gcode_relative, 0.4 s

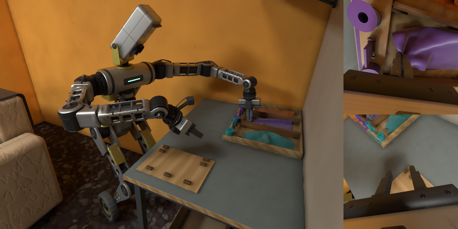R 547 -24 898, 21 71 -67, 96 -28 0, 42. L 535 476 773, 15 4 -99, 94 30 16, 3. Base. Camera 992 -586 1321, -65 63 -44, 70 72 -1

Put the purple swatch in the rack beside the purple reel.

T2 G91 G1 X0.2 Y1.3 Z3.7 A0.3 B0.3 C-0.5 S26.8
